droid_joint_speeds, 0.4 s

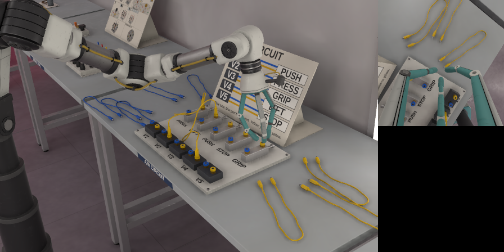R joints 50 14 77 96 125 101 -68, 334 -730 138, -10 -19 -98, -87 49 0, 24, tips 0 -18 200, 16 9 200, -16 9 200. Torso joints 519. Base. Camera -916 -1140 902, 78 41 -48, 43 -90 -7

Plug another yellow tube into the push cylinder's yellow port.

[0.17, 0.36, 0.37, -0.40, 0.00, 0.05, 0.33, 0.86, 0.000, 0.000, 0.000, 0.000, 0.000, 0.000, 0.000, 0.000, 0.000, 0.000, 0.000, 0.000, 0.000]
